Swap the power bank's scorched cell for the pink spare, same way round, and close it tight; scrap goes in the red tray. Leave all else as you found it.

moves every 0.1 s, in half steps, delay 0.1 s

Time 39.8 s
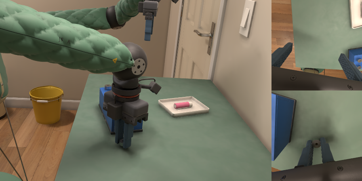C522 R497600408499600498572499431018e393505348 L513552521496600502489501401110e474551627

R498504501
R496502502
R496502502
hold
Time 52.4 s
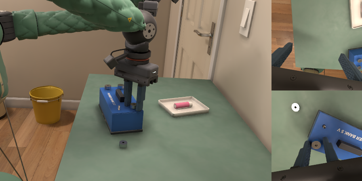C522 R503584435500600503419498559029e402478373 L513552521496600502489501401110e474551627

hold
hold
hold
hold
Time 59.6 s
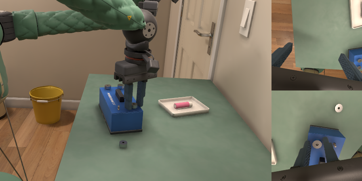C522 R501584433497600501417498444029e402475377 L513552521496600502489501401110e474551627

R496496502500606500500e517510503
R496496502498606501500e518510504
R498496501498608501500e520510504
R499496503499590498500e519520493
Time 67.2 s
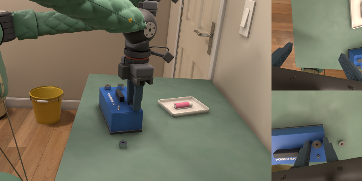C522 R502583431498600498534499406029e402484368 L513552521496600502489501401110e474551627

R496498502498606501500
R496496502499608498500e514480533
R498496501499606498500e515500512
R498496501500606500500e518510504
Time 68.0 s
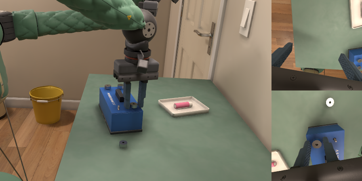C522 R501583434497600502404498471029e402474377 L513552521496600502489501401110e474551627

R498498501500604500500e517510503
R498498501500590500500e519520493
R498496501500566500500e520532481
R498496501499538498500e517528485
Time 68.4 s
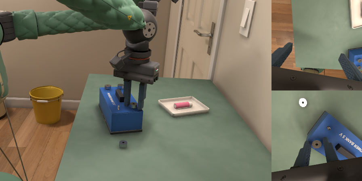C522 R503583435499600503410498544029e402475376 L513552522496600501489501401110e474551627

hold
R496496502500502500500
R496496502500500500480
hold
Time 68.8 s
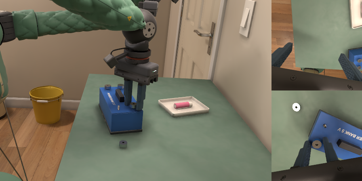C522 R503583435500600503419498559029e402478373 L513552521496600502489501401110e474551627

hold
hold
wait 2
R499498503500480500500e523544475
R499496503500456500500e526580444
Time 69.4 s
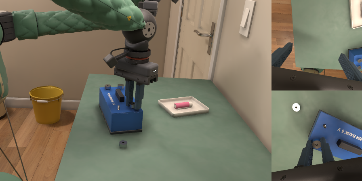C522 R503583435500600503419498559019e401478373 L513552521496600502489501401110e474551627

R498496501501434502500e525588443
R498496501502416499500e521568462
R499496503502404499500e520552477
R499494503500404500500e521542483
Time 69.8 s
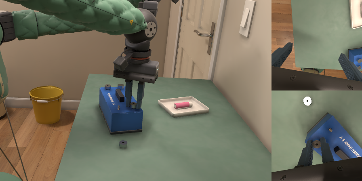C522 R502583435499600503401498516018e403492362 L513552521496600502489501401110e474551627

R499494503500404500500e521540487
R499494503500404500500e519536488
R499494503500404500500e517522498
R499492503500404500500
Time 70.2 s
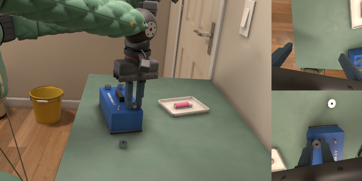C522 R501583433497600501415498448018e404499358 L513552521496600502489501401110e474551627

R499492503500404500500
R499492503500406500500
R498490501500406500500e518534491
R499490503500408500500e518534491
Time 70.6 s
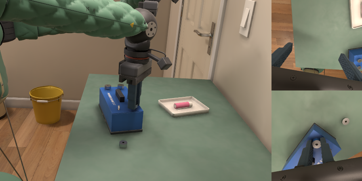C522 R501583432497600499478498402018e405504355 L513552521496600502489501401110e474551627

R499490503500424500500e518526495
R497490504500444500500
R497490504500472500500
hold
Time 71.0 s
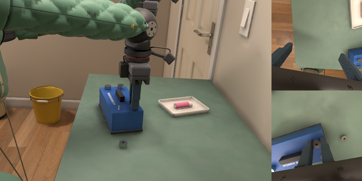C522 R502583431498600497526498403018e406508354 L513552521496600502489501401110e474550628

hold
hold
R497492504502478499500
R497492504502452499500
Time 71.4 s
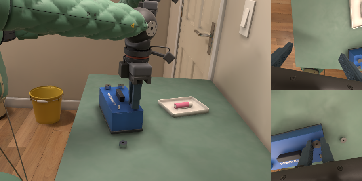C522 R502583431498600497531498405018e406508354 L513552521496600502489501401110e474550628

R496492502500424500500e517526498
R498492501500404500500e519532497
R499492503501396502500e517532498
R499490503500398500500
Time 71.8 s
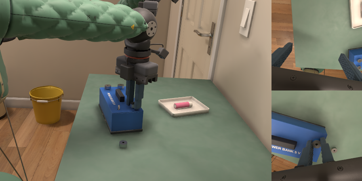C522 R504583430500600497586498448018e407513352 L513552521496600502489501401110e474551627

R496490502500416500500e511498508
R496490502500440500500e506472517
R496490502500466500500e508474516
hold
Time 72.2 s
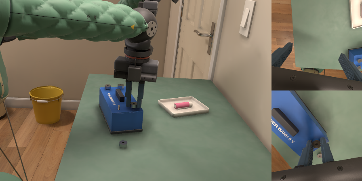C522 R504583431501600497600499491018e406511353 L513552521496600502489501401110e474551627

hold
hold
R499492503500500500500
hold
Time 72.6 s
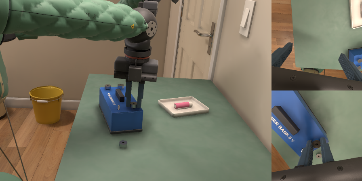C522 R504583431501600498600499493018e406509353 L513552521496600502489501401110e474550627

hold
hold
hold
hold
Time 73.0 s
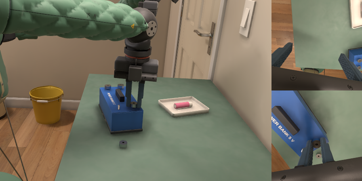C522 R504583431501600498600499493018e406509353 L513552521496600502489501401110e474550628

hold
hold
hold
hold
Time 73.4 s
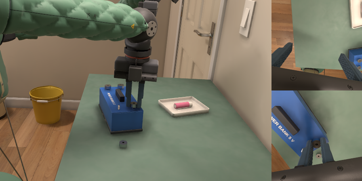C522 R504583431501600498600499493018e406509353 L513552521496600502489501401110e474550628

hold
hold
hold
hold
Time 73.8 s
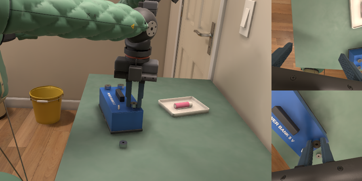C522 R504583431501600498600499493018e406509353 L513552521496600502489501401110e474550628

hold
hold
hold
hold
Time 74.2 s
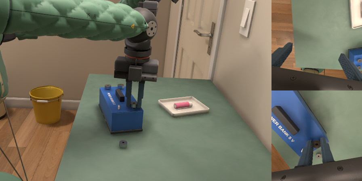C522 R504583431501600498600499493018e406509353 L513552521496600502489501401110e474550628

hold
hold
hold
hold
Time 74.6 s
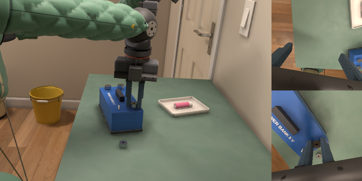C522 R504583431501600498600499493018e406509353 L513552521496600502489501401110e474550628

hold
hold
hold
hold
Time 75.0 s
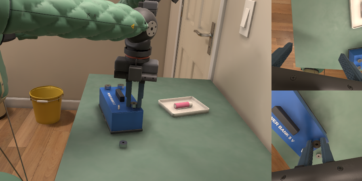C522 R504583431501600498600499493018e406509353 L513552521496600502489501401110e474550628

hold
R496492502500478500500
R497492504500452500500e513496512
R499492503500428500500e512490514
R497494504500410500500
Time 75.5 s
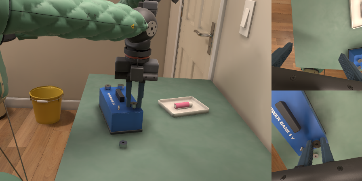C522 R505582431502600498599499511018e406509353 L513552521496600502489501401110e474551628

R499498503500398500500
R499498503500394500500
R497498504502392499500e517534494
R497498504502394499500e517536494
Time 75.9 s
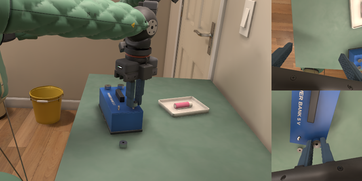C522 R506582432502600499567499574018e406510353 L513552521496600502489501401110e474551627

R497498504500394500500e518532495
R497498504500398500500
R497496504500412500500e511502508
R499496503502438499500e506476517
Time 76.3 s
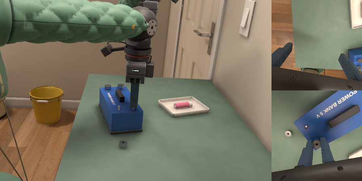C522 R505582434502600501494499600018e407516351 L513552521496600502489501401110e474550628

R499496503502466499500e508478516
hold
hold
hold
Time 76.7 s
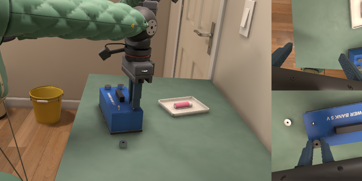C522 R504582435502600503464498593018e406511352 L513552522496600501489501401110e474551628

R497492504
R497484504
R497480504
R497480504
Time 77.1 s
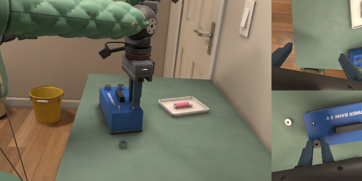C522 R504580435502600503465498594018e406510352 L513552521496600502489501401110e474551627

R498482501498508501500
R497484499498516501500
R501486493500526500500
R505488484500534500500
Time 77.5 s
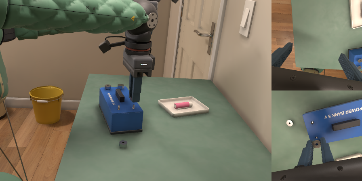C522 R504578434502600502472498596018e405509353 L513552521496600502489501401110e474551627

R507490479500538500500
R509492478500538500500
R508494476499538498500e508506503
R507496479499538498500
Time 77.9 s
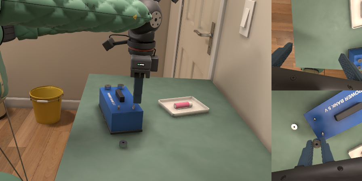C522 R507576429502600502500498600018e404507353 L513552521496600502489501401110e474551627

R507496479500538500500
R508496476500538500500
R508498476498538501500
R507500479498536501500
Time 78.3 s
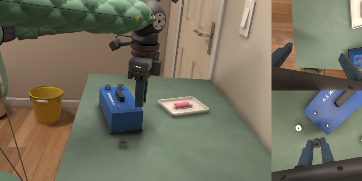C522 R510577422503600501532498595018e402507352 L513552521496600502489501401110e474551627

R508502480500536500500
R508506480499538498500
R506510481499538498500
R504514487500538500500e515512504
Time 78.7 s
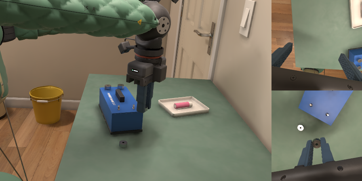C522 R512578417503600500554498584018e402506352 L513552521496600502489501401110e474551627

R504518489500538500500
R503520492500538500500
R502520495500536500500
R501524497500536500500
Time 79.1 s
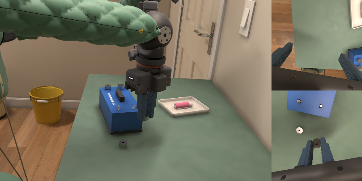C522 R513584414503600499578498562018e402507352 L513552521496600502489501401110e474551627

R500524500500538500500
R498522501500538500500
R498522501500538500500
R498522501499538498500
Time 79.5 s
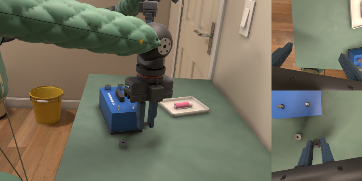C522 R513589413502600499591498541018e403507352 L513552521496600502489501401110e474551627

R498524501499538498500
R499524503500538500500
R499522503500538500500
R496520502498536501500
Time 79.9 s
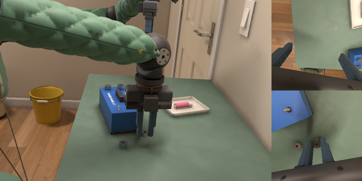C522 R513595412502600498599498513018e404506353 L513552521496600502489501401110e474551627

R496516502500528500500e521512507
R499512503500520500500
R498508501500512500500
R498504501
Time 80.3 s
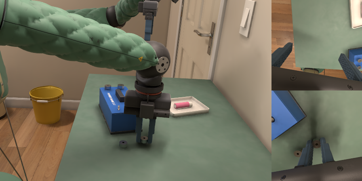C522 R512599412501600498600498494018e405506354 L513552521496600502489501401110e474551627

R496504502
R496502502
R498500501
hold
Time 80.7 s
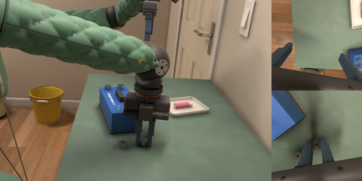C522 R512600412501600498600498493018e405507354 L513552521496600502489501401110e474551627

hold
R499498503500500500515
hold
R498496501
R498496501
hold
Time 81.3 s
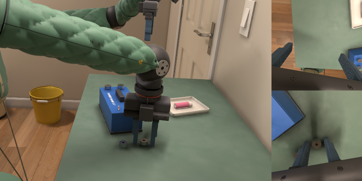C522 R512600412501600498600499493033e405507354 L513552521496600502489501401110e474551627

hold
R498494501
hold
hold
hold
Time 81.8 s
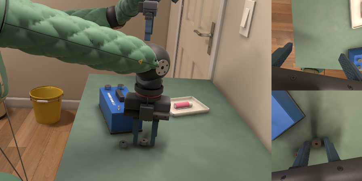C522 R512600412501600498600498493033e405507354 L513552521496600502489501401110e474551627

R499488503
R499476503
R496464502500510500500
R496458502500522500500
R497456504500530500500
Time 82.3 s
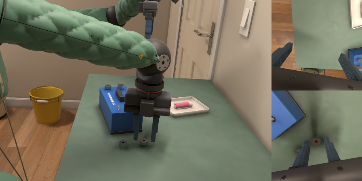C522 R512596412501600498599499490033e404505354 L513552521496600502489501401110e474551627

R497454504500534500500
R495454507500538500500
R494456510498538501500
R493456517498538501500
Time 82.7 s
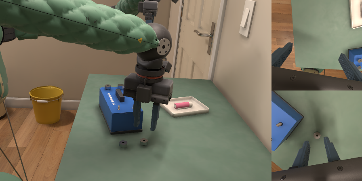C522 R511587412501600498594498466033e402500356 L513552521496600502489501401110e474551627

R493460521500538500500
R490466530500538500500
R488476535500536500500
R486478538500536500500
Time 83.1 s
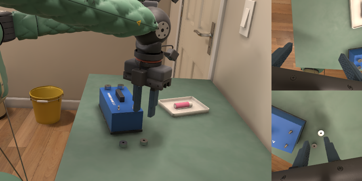C522 R509579417500600497578499438033e401492360 L513552521496600502489501401110e474551627

R484482539500538500500e520500512
R485484541500538500500e522516504
R487490540500538500500e524506512
R486492543500538500500e523490524
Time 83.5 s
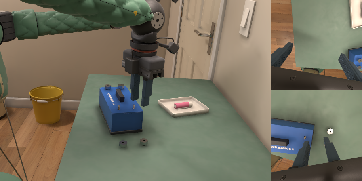C522 R506576424499600497561498421033e401491361 L513552521496600502489501401110e474551627

R486490543500538500500e524498517
R485492541500536500500e526514507
R485496541500536500500e525506514
R486498543500538500500e525500519
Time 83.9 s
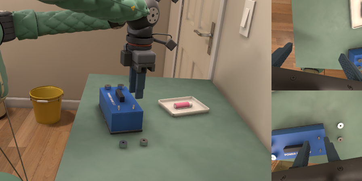C522 R502575434498600497533498406033e403489364 L513552522496600501489501401110e474551627

R484496544500538500500e529514512
R484496544500536500500e529510512
R484498544500538500500e526498521
R485496546500538500500e528508515
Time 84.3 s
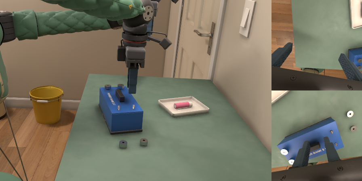C522 R499575442498600498509498400033e405490366 L513552521496600502489501401110e474551627

R486496543500536500500e529516512
R485498541502536499500e526500521
R483500542502538499500e524490526
R483500542500538500500e530508516
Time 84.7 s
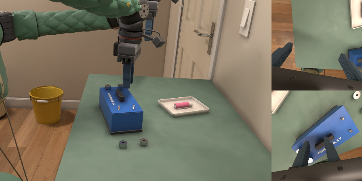C522 R496575452497600499480498402033e408489369 L513552521496600502489501401110e474551627

R483498542500538500500e531516513
R485500541500538500500e527504522
R487502540500538500500e529508521
R486508538500538500500e536522513
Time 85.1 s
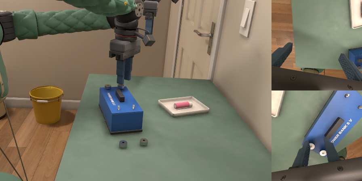C522 R492576462497600500453498412033e411488372 L513552521496600502489501401110e474551627

R489516532500536500500e532516515
R492520520500530500500
R496518506500520500500
R498512501502510499500
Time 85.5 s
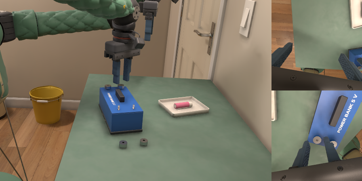C522 R490580469497600500430498428033e415489375 L513552522496600501489501401110e474551627

R497510499
R497510499
R498510501
hold
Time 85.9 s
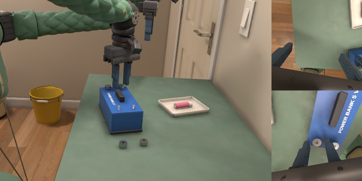C522 R490583469497600501429498430033e415489375 L513552522496600501489501401110e474551627

R498500501
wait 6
R497498499
hold
hold
